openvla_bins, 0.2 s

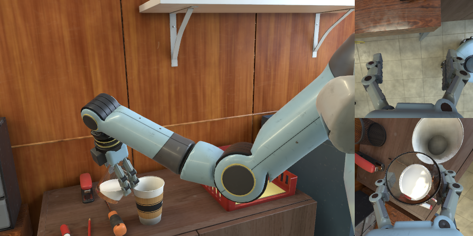R -152 164 779, 5 77 64, 69 44 -58, 77. L -367 300 276, -10 77 63, 97 -6 23, 104. Camera 489, -3 -97 -25

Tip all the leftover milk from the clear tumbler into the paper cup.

129 126 128 125 125 138 134 128 128 128 128 128 128 255
